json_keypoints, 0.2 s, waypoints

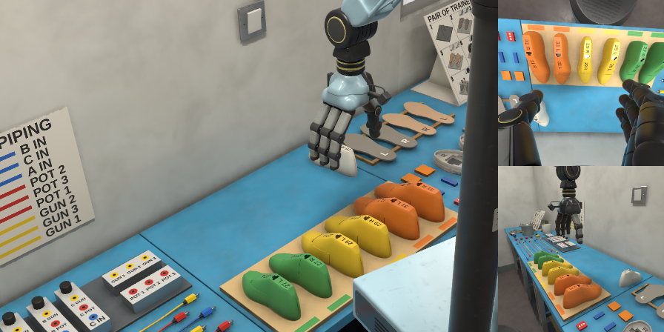R 606 -46 257, -1 2 -100, -24 97 2, 141, tips 0 -82 177, 30 82 178, 0 82 179, -30 82 178. Camera -557 699 1067, 78 -33 -53, -44 -89 -9
{"arm": {"points": [607.2, -49.1, 376.8, 626.1, -124.3, 254.8, 586.9, 31.9, 258.8], "thumb": [0.0, -82.1, 176.7], "index": [30.3, 82.3, 178.4], "middle": [0.0, 82.3, 178.7], "ring": [-30.3, 82.0, 178.3]}}

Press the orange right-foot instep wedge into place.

{"arm": {"points": [602.9, -18.6, 386.6, 622.9, -98.7, 264.1, 580.8, 68.3, 269.2], "thumb": [0.0, -91.4, 176.7], "index": [30.3, 90.6, 178.4], "middle": [0.0, 90.6, 178.7], "ring": [-30.3, 90.3, 178.3]}}
